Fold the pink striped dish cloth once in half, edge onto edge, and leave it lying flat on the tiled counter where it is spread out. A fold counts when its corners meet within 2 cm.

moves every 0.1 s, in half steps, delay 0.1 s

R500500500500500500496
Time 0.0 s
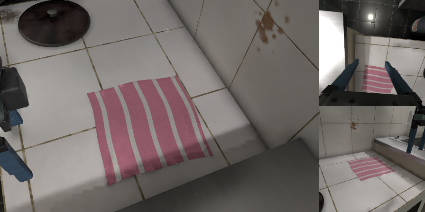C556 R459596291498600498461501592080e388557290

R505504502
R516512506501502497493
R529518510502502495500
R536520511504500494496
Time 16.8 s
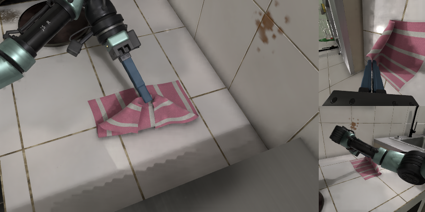C556 R504621334550557435481580557002e425596317

R496514515484500494500
R497508508
R499502503497500499500
hold
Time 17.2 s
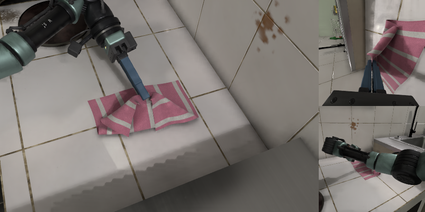C556 R503623337552548429485587547002e423595322

R500500500
hold
hold
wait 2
R498506505
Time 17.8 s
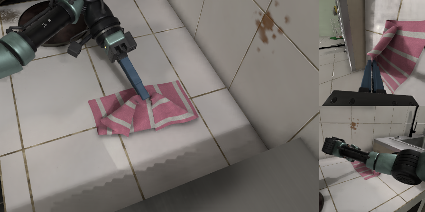C556 R503623337552547429485587547002e423595323

R495512513
R494516516
R494518516
R495522513
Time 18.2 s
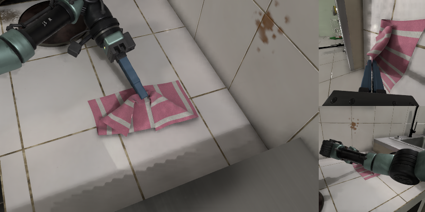C556 R502626340552547429485587547002e422594325

R494522512
R496522511
R496520511
R497518508
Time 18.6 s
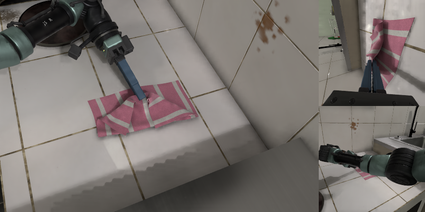C556 R501631342552547429485587547002e421593329

R500514504
hold
R500502500
hold
hold
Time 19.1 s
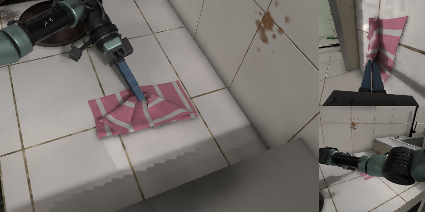C556 R501633343552548429485587547002e420592331

hold
R497500508501500502500
R496498515504500503500
R494498520505500502500
R493498521507500501500
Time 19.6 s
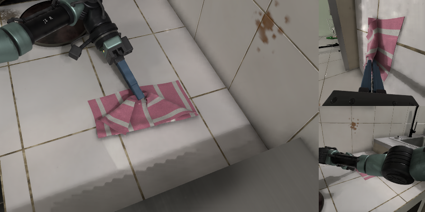C556 R501633345552549430484586548002e420591332

R492500520507500501500
R493500519505500502500
R494500514505500502500
R495500509505500502500
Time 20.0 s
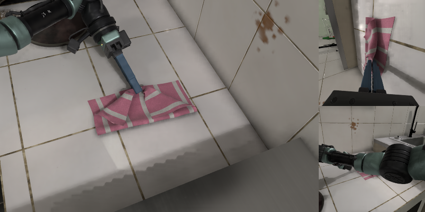C556 R499633349551553432483584552002e419589334

R499500503
hold
hold
R502490499497500499500
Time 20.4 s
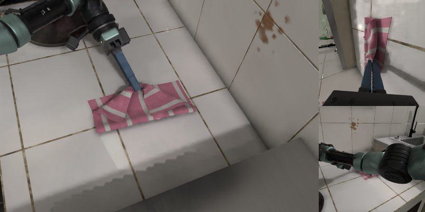C556 R499633350551555433482582554002e420589334

R501480497496500500500
R502474495495500498500
R504474489492500497500
R506480486489500496500
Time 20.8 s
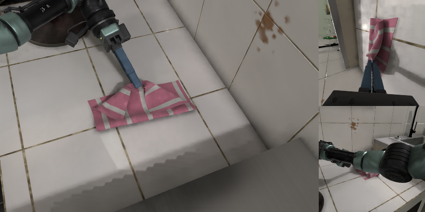C556 R499629349551552432483584551002e420589333

R506486484489502496500
R507494481489500496500
R507498481489500496500
R503500488492500497500
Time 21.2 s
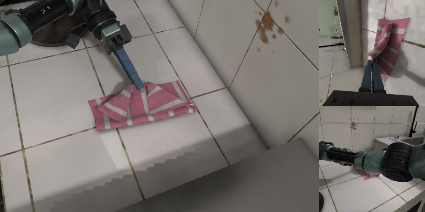C556 R500626346552546428485588545002e421589333

hold
hold
hold
R505504491497500499500
R507508483493500499500
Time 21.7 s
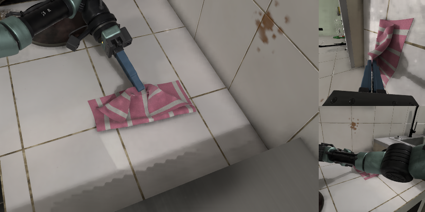C556 R501626345553543427486590542002e420589333

R504512480492500497500
R502514486
R501518488
R501518493503500501500
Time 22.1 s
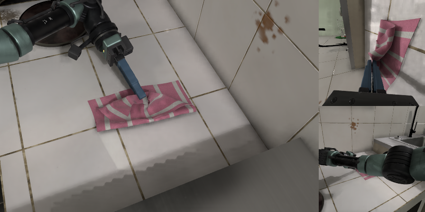C556 R502629341553539425487591539002e420591332

R499518498505500502500
R496518502508500503500
R496512502
hold
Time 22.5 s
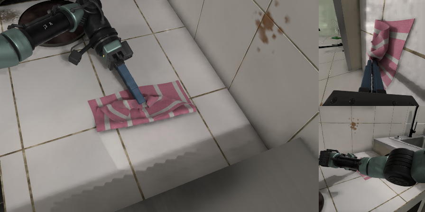C556 R501633341553542427486590542002e420593330

hold
hold
R501494497500500500514
R500488496500500500526
R502486495503500501500
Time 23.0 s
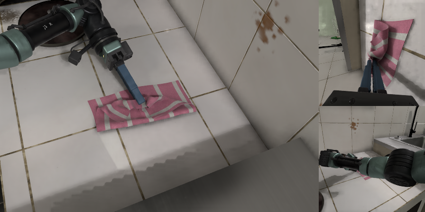C556 R501633341553543427486589543011e420593330

R502486495504500503515
R502486495504500503500
R501490497504500500500
R500496504507500501500
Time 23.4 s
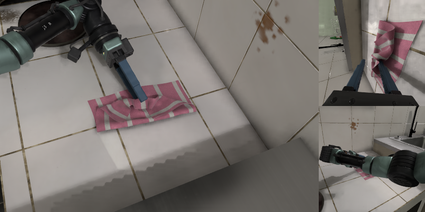C556 R502630339552545428485588544040e421595326

R496498515511500504500
R493498523516500506500
R492500524521500507500
R490498525524500508500
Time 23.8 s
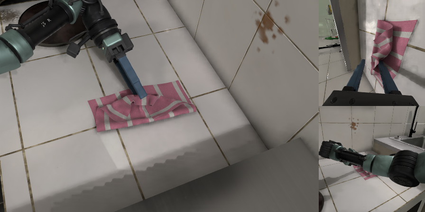C556 R501629342551553432483584552040e422595326

R490498525526502508500
R492496526527500509500e508498489
R493492521527500509500
R496492511518500505500
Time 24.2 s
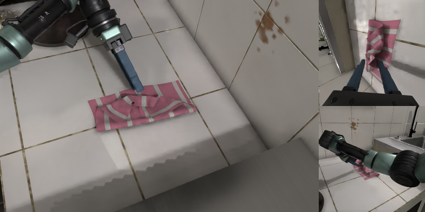C556 R499629347547568444478571567040e422595324

hold
hold
hold
R500500500
R498498501504500498500
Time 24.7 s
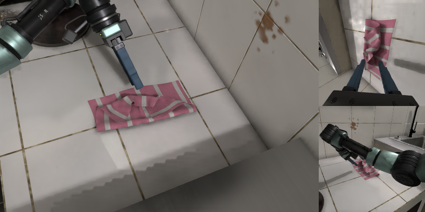C556 R499628348546573450476565572040e423595322

R496494497508502494500
R493490490516504488500
R491486486524504484500
R490484483526504481500
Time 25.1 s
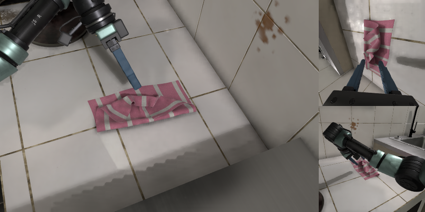C556 R497626347550575456482559579040e422599319

R488484484528504480500
R488486484530504479497
R490488483530506479497
R491492482528506480500
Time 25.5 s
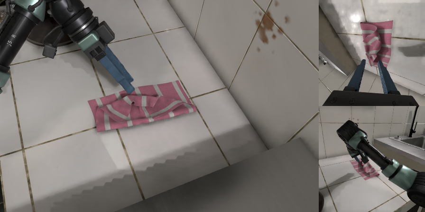C556 R494623343560574471492542591037e415610310

R491496482529504482500
R489500481532504487500
R487500482532504493500
R487500482535502499500
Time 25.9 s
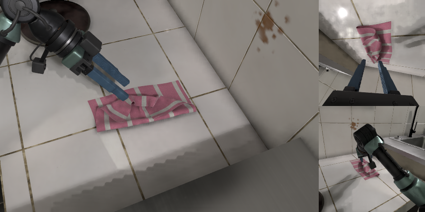C556 R492623339568572486499520598037e406618303

R490502478536502501500
R490504480535504499500
R490504483535504499500
R490502480535502499500
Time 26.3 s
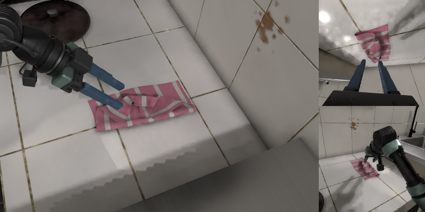C556 R489624335569572504501493600037e397623299

R491502477535502499500
R490504478535502499500
R490504480536502501500
R490502480534502506500
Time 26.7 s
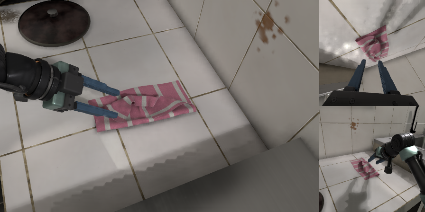C556 R487625330569568523503466594037e388627295

R491502482531502514500
R492504484529500519500
R491506482529500519500
R491506482529500519497
